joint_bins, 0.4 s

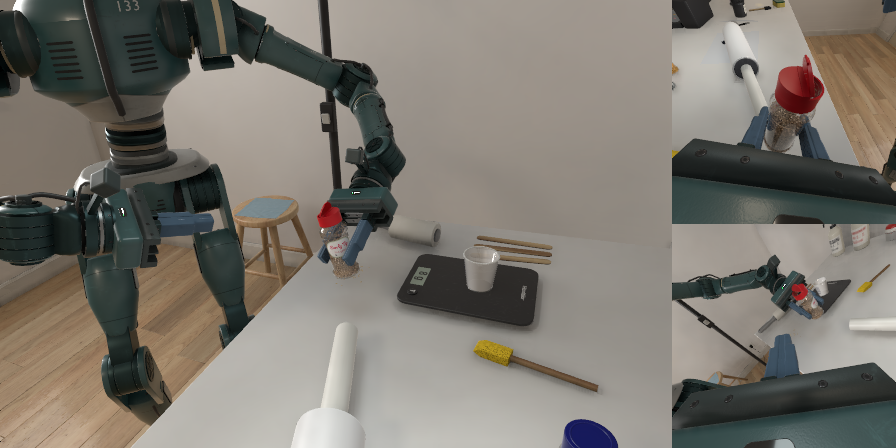R joints 55 13 -62 63 -55 63 -64, 492 102 214, -23 94 -26, 94 14 -32, 0. L joints 20 61 -38 89 121 -34 95, 519 287 125, 56 -67 -49, -82 -54 -20, 40. Torso joints 430. Camera 1112 93 478, -86 28 -43, 35 93 -8

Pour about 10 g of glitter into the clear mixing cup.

128 128 128 128 128 128 128 0 111 144 152 116 134 147 106 1 128
